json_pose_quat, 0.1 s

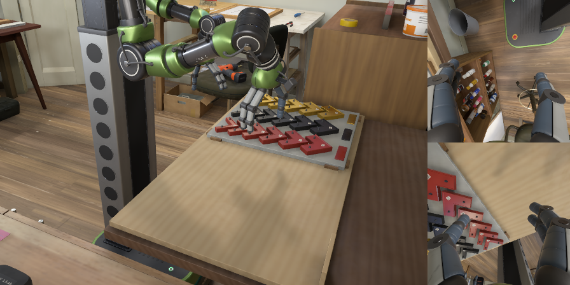R 488 -218 1028, 1 0 -100, -43 -90 0, 104, tips 0 -61 145, 12 60 147, -12 59 147. L 136 202 917, 26 -10 -96, -94 22 -27, 126, tips 0 75 145, 12 -74 147, -12 -74 147. Base. Camera 713 -1052 1420, -35 81 -48, 91 41 3
{"right": {"position": [0.488, -0.218, 1.028], "rotation": [0.001, -0.976, 0.219, -0.003], "gripper": 0.104, "thumb": [0.000, -0.061, 0.145], "index": [0.012, 0.060, 0.147], "middle": [-0.012, 0.059, 0.147]}, "left": {"position": [0.136, 0.202, 0.917], "rotation": [0.071, -0.614, 0.777, -0.118], "gripper": 0.126, "thumb": [0.000, 0.075, 0.145], "index": [0.012, -0.074, 0.147], "middle": [-0.012, -0.074, 0.147]}, "base": [0.000, 0.000, 0.000]}

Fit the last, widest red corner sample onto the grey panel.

{"right": {"position": [0.468, -0.237, 1.028], "rotation": [-0.002, -0.976, 0.219, 0.000], "gripper": 0.105, "thumb": [0.000, -0.062, 0.145], "middle": [-0.012, 0.060, 0.147]}}
